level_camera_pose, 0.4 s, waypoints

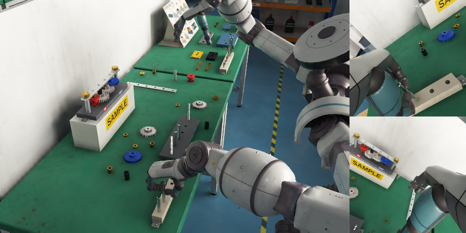R 77 506 1375, 0 100 0, -93 0 36, 119, tips 21 -13 152, 30 130 154, 6 130 155. L -41 806 779, -11 99 3, 95 11 -30, 0, tips 24 -41 133, 28 -66 136, 9 -54 85. Base. Camera 877, 0 55 84, 100 0 0
R519626594500600500407500536119t500500500i500500500m500500500 L490701445489599503595511470000t500500500i500500500m500500500 B500500500

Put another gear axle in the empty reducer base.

L490696445489599503595511470000t501494498i501505497m500500495
